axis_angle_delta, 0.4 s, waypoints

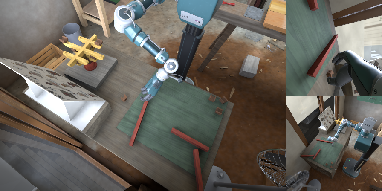R 577 2 934, 18 -57 -80, 95 30 0, 51, tips 15 14 125, 24 79 125, 6 80 126, -10 40 63, -21 39 59. Base. Camera 928 241 1707, -38 -27 -88, -58 82 0

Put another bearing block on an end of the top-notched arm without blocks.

position: -6.7 9.9 1.5; rotation: 0.38 0.22 0.90 24.8; gripper: 5.1; thumb: 0.0 0.0 0.0; index: 0.0 0.0 0.0; middle: 0.0 0.0 0.0; ring: 0.0 0.0 0.2; little: 0.0 0.0 0.0
base: -0.1 0.1 0.0
